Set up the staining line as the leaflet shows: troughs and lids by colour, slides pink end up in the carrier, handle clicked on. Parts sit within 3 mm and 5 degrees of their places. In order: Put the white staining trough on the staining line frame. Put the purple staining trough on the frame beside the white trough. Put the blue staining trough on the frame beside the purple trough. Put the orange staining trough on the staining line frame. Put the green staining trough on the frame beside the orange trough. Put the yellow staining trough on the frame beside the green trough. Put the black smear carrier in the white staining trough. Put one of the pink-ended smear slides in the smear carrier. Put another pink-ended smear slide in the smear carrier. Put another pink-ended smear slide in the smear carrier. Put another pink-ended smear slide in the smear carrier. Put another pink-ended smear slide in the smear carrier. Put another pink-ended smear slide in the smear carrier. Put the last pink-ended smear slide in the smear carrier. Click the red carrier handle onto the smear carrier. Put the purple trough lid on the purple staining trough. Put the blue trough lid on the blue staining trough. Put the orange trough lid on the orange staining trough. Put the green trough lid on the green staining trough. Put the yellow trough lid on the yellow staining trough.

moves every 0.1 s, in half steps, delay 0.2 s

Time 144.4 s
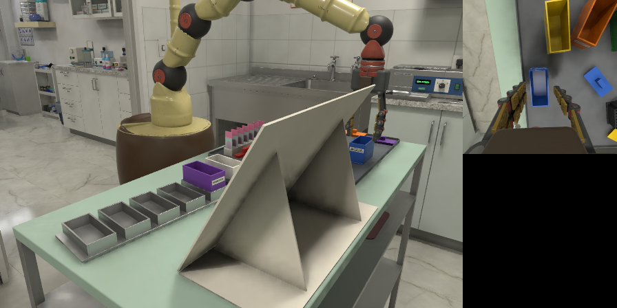C519 R599571494500600500421500561064e512464543

R497514501501498498500
R497502501
hold
hold
R498496499500500500473
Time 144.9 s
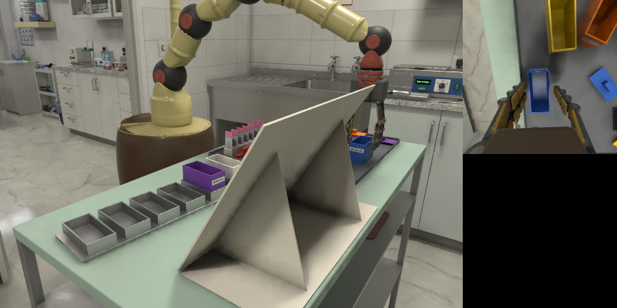C519 R598575494501600501421501561064e513465543

hold
hold
hold
hold
hold
hold
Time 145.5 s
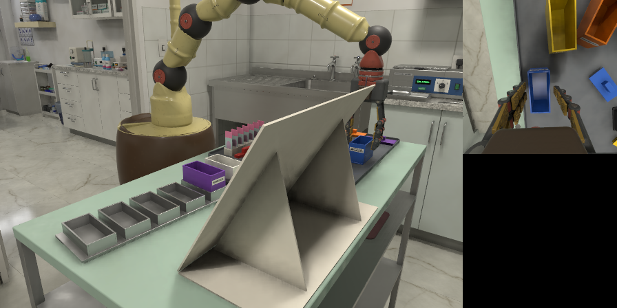C519 R598575494501600501421500561059e513465542

hold
hold
hold
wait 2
R499484502
R499466502
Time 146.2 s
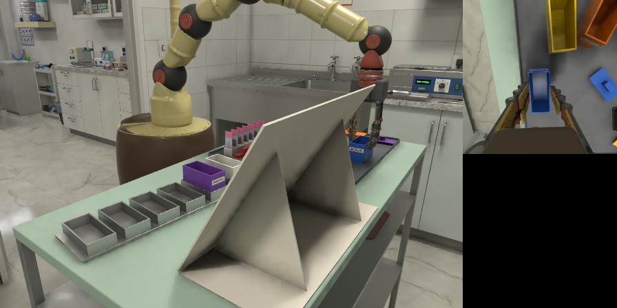C519 R598575494501600501421500561045e513465542

R497442501498500499490
R492428499
R476426490500496500500
R457434479502492501500
R433448463500484500500
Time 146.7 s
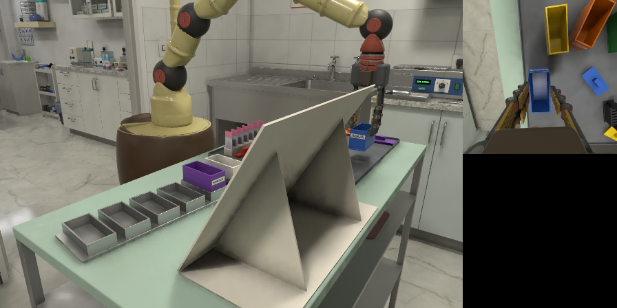C519 R597561493501600500420501560045e508460544

R414460455500474500500
R405472452501468498500
R404480449501468498500
R404492449500468500500
R404496449499468502500
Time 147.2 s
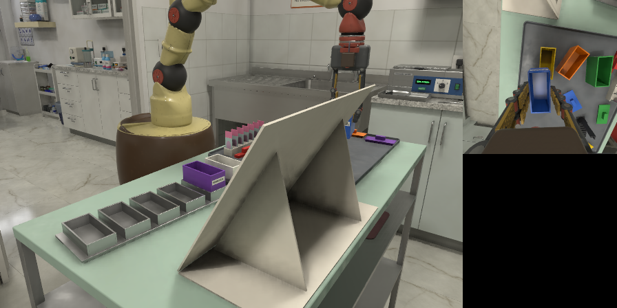C519 R575552481504600501408503539045e493450543

R403498451500468500500
R403496451498468499500
R403496451498468499500
R403496451498468499500
R405496452498468499500
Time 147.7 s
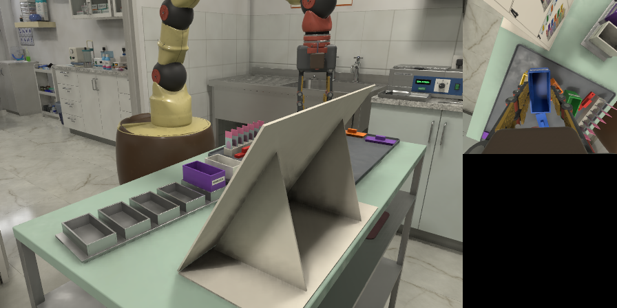C519 R549552467505600501401505510045e480446540

R405496452498466499500
R405496452498466499500
R403496451498468499500
R403498451498468499500
R406498450498468499500
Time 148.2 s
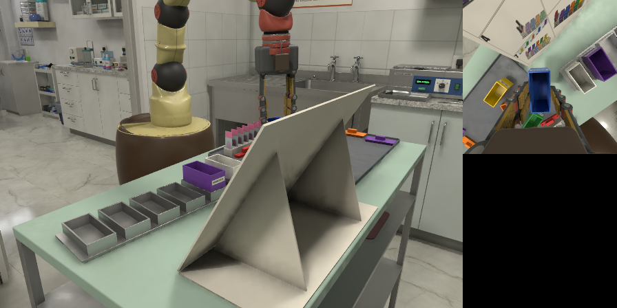C519 R523552453507600502402507479045e469444536

R406496450498468499500
R405496452498468499500
R403498451498468499500
R405498452496468499500
R405502452496468499500
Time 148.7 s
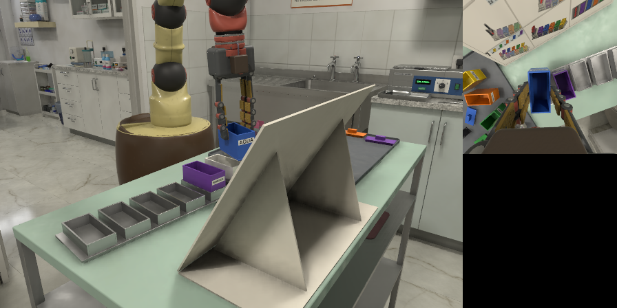C519 R498552438508600503413509451045e460446529

R407512452496468499500
R416524456496474499500
R429534463498482499500
R453540477497490501500
R476542490
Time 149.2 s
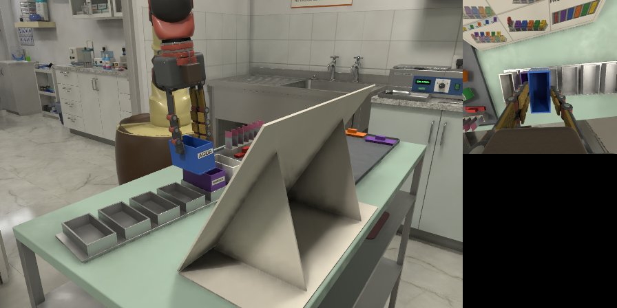C519 R475558426510599504429509430045e452450520

R491534501
R497522503
R499506504500500500500
hold
R499496502
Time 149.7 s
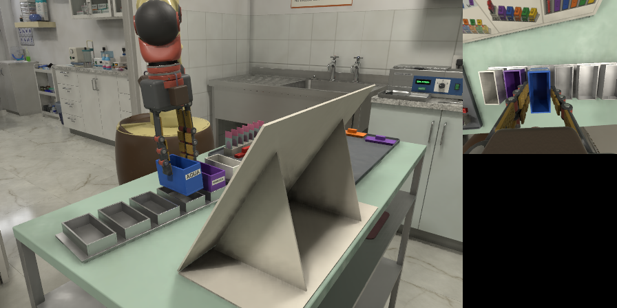C519 R471566424509600503430508429045e452453517

hold
hold
hold
R500494504
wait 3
R497502501
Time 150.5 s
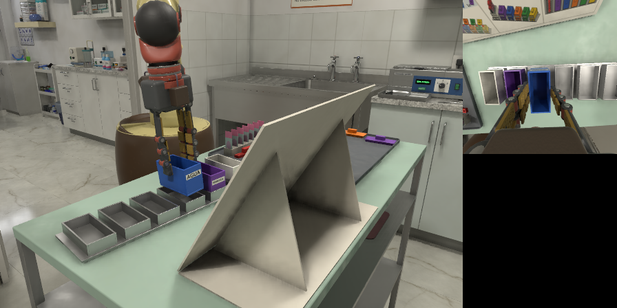C519 R472566424509600503430508429045e452453517

R497508503
R497510503
R497506503
R497502503
R496498505
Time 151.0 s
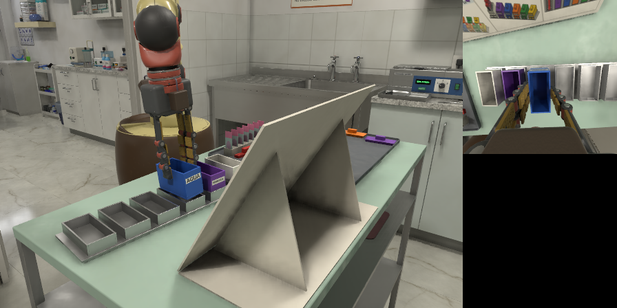C519 R471569424509600503430508429045e452454516

R494496504
R497498503499500502500
R500502504497500507500
R507504505495500513500
R507508505496500511500
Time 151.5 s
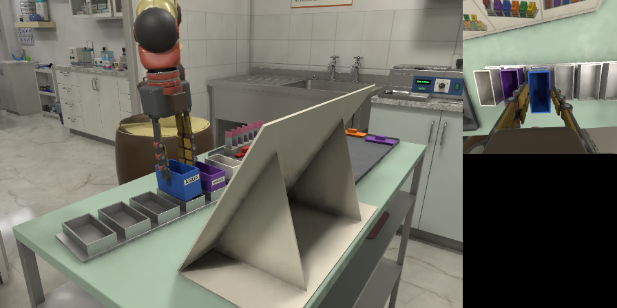C519 R471570424507600502430506429045e452454516

R505514504498500506500
R501518503499500502500
R499514502
R499508502
R499504504
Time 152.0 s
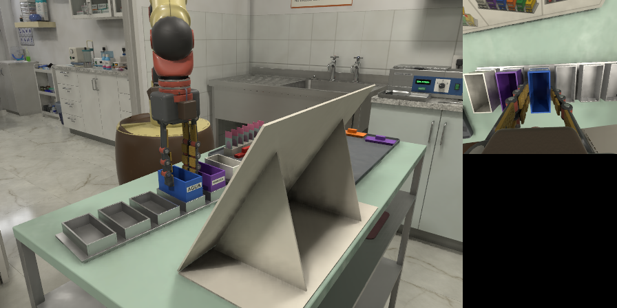C519 R472574424501600500430501429045e455455516

hold
hold
R499500504500500500514
R499500504500500500511
hold
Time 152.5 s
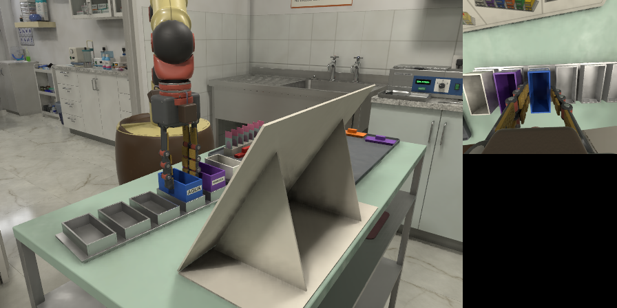C519 R472575425500600500430500429045e455455515

hold
hold
hold
hold
hold
